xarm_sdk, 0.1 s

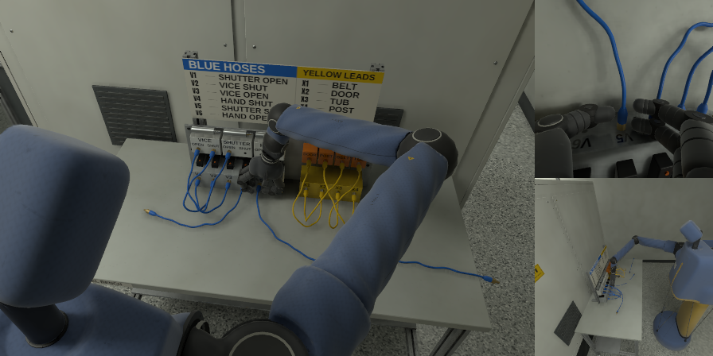R 855 -103 43, 10 24 -97, -3 97 24, 22, tips 0 -23 159, 15 22 160, -15 21 160. Base. Camera -105 -270 1073, 70 10 -71, 14 -99 0
arm.set_servo_cartesian([855.0, -102.7, 42.6, 166.1, 6.0, -179.5])
arm.set_gripper_position(123)
arm.move_thumb(0.0, -23.2, 158.9)
arm.move_index(15.2, 21.8, 159.9)
arm.move_middle(-15.2, 21.1, 159.9)
base.move(0.0, 0.0, 0.0)

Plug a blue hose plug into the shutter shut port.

arm.set_servo_cartesian([854.2, -102.9, 46.0, 166.1, 6.0, -179.5])
arm.set_gripper_position(122)
arm.move_thumb(0.0, -23.7, 158.9)
arm.move_index(15.2, 21.6, 160.0)
arm.move_middle(-15.2, 21.0, 159.9)
